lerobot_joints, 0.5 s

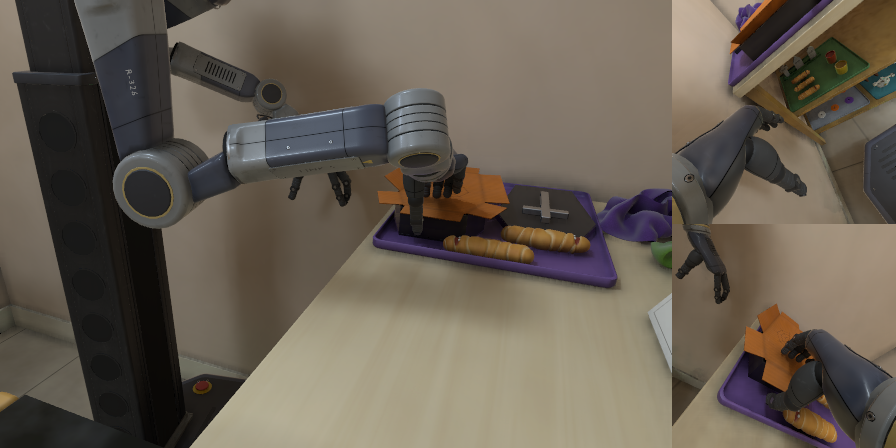R joints -4 13 2 88 57 -86 -74, 436 -18 858, 7 37 -93, 18 91 37, 69, tips 15 5 124, 21 88 125, 4 89 125, -12 89 122, -27 87 110. L joints 0 -54 19 119 40 -35 -39, 209 260 762, 0 0 -100, -100 9 0, 96, tips 15 12 123, 21 -106 124, 4 -106 125, -13 -107 122, -28 -104 102. Torso joints 609. Base. Camera 423 -705 1102, -16 91 -38, 98 18 2
{"right_j1.pos": -3.5, "right_j2.pos": 12.6, "right_j3.pos": 2.2, "right_j4.pos": 88.3, "right_j5.pos": 56.6, "right_j6.pos": -85.6, "right_j7.pos": -74.2, "right_grip.pos": 71, "right_thumb_x.pos": 15.2, "right_thumb_y.pos": 4.9, "right_thumb_z.pos": 124.3, "right_index_x.pos": 21.1, "right_index_y.pos": 88.1, "right_index_z.pos": 125.3, "right_middle_x.pos": 3.9, "right_middle_y.pos": 88.9, "right_middle_z.pos": 125.0, "right_ring_x.pos": -12.5, "right_ring_y.pos": 89.4, "right_ring_z.pos": 121.8, "right_little_x.pos": -26.9, "right_little_y.pos": 87.0, "right_little_z.pos": 109.8, "left_j1.pos": 0.3, "left_j2.pos": -54.3, "left_j3.pos": 18.6, "left_j4.pos": 119.0, "left_j5.pos": 40.4, "left_j6.pos": -34.7, "left_j7.pos": -38.7, "left_grip.pos": 100, "left_thumb_x.pos": 15.0, "left_thumb_y.pos": 12.0, "left_thumb_z.pos": 123.1, "left_index_x.pos": 21.1, "left_index_y.pos": -105.7, "left_index_z.pos": 124.2, "left_middle_x.pos": 4.0, "left_middle_y.pos": -106.2, "left_middle_z.pos": 125.3, "left_ring_x.pos": -12.6, "left_ring_y.pos": -106.9, "left_ring_z.pos": 121.5, "left_little_x.pos": -28.2, "left_little_y.pos": -104.4, "left_little_z.pos": 102.2, "t1.pos": 608.9, "forward.pos": 0.0, "left.pos": 0.0, "turn_left.pos": 0.0}

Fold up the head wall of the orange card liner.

{"right_j1.pos": -4.0, "right_j2.pos": 12.5, "right_j3.pos": 2.0, "right_j4.pos": 88.1, "right_j5.pos": 56.5, "right_j6.pos": -84.9, "right_j7.pos": -74.1, "right_grip.pos": 62, "right_thumb_x.pos": 15.2, "right_thumb_y.pos": 14.9, "right_thumb_z.pos": 124.3, "right_index_x.pos": 21.1, "right_index_y.pos": 83.1, "right_index_z.pos": 125.3, "right_middle_x.pos": 3.9, "right_middle_y.pos": 85.9, "right_middle_z.pos": 125.0, "right_ring_x.pos": -12.5, "right_ring_y.pos": 85.4, "right_ring_z.pos": 121.8, "right_little_x.pos": -27.9, "right_little_y.pos": 87.0, "right_little_z.pos": 108.8, "left_j1.pos": 0.3, "left_j2.pos": -54.3, "left_j3.pos": 18.6, "left_j4.pos": 119.0, "left_j5.pos": 40.4, "left_j6.pos": -34.7, "left_j7.pos": -38.8, "left_grip.pos": 100, "left_thumb_x.pos": 15.0, "left_thumb_y.pos": 12.0, "left_thumb_z.pos": 123.1, "left_index_x.pos": 21.1, "left_index_y.pos": -105.7, "left_index_z.pos": 124.2, "left_middle_x.pos": 4.0, "left_middle_y.pos": -106.2, "left_middle_z.pos": 125.3, "left_ring_x.pos": -12.6, "left_ring_y.pos": -106.9, "left_ring_z.pos": 121.6, "left_little_x.pos": -28.2, "left_little_y.pos": -104.4, "left_little_z.pos": 102.2, "t1.pos": 608.9, "forward.pos": 0.2, "left.pos": -0.1, "turn_left.pos": 0.0}
